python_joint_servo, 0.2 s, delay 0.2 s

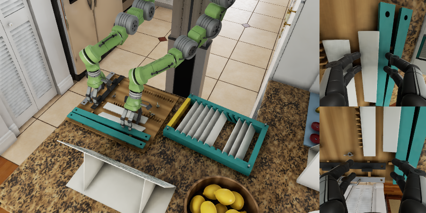R joints 1 29 49 18 43 -124 42, 626 -203 96, -7 0 -100, 100 1 -7, 89, tips 18 -52 147, 18 53 146, -18 52 146, -18 -52 147. L joints -21 24 35 34 147 87 -3, 676 1 36, 36 -1 -93, 93 1 36, 56, tips 19 36 147, 18 -36 146, -18 -36 147, -18 36 146. Torso joints 839. Base. Camera 1399 476 1053, -63 -28 -72, -44 90 3
right.servo_j([0.009, 0.508, 0.855, 0.308, 0.757, -2.165, 0.741])
right.gripper.move(0.089)
right.move_thumb(0.018, -0.052, 0.147)
right.move_index(0.018, 0.053, 0.146)
right.move_middle(-0.018, 0.052, 0.146)
right.move_ring(-0.018, -0.052, 0.147)
left.servo_j([-0.369, 0.428, 0.607, 0.588, 2.568, 1.517, -0.050])
left.gripper.move(0.056)
left.move_thumb(0.019, 0.036, 0.147)
left.move_index(0.018, -0.036, 0.146)
left.move_middle(-0.018, -0.036, 0.147)
left.move_ring(-0.018, 0.036, 0.146)
torso.move(0.839)
base.move(0.000, 0.000, 0.000)

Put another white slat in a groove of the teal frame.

right.servo_j([0.009, 0.515, 0.848, 0.306, 0.756, -2.162, 0.739])
left.servo_j([-0.362, 0.475, 0.564, 0.560, 2.582, 1.484, -0.041])
left.move_index(0.018, -0.036, 0.147)
